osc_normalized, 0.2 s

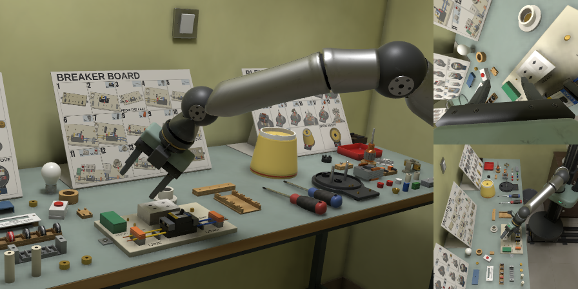R 808 28 100, 54 -22 -82, -83 6 -56, 68. Camera 601 1122 500, 5 -96 -27, -99 -7 9

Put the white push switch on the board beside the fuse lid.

[0.067, 0.000, -0.005, 0.156, -0.072, -0.110, -0.24]
